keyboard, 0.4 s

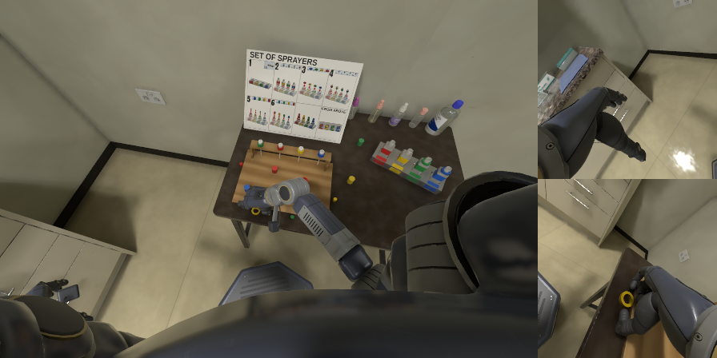R -46 743 269, 0 100 0, -96 0 28, 26, tips 16 18 107, 17 75 107, 6 43 74, -10 40 66, -22 39 59. L -452 579 -12, 0 100 0, 79 0 -61, 96, tips 15 12 123, 21 -106 124, 4 -106 125, -13 -107 122, -28 -104 102. Base. Camera 743, 0 88 47, 100 0 0

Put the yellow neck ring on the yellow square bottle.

R> f5 w1 x18 thumb 2 13 -1 index 1 -12 0
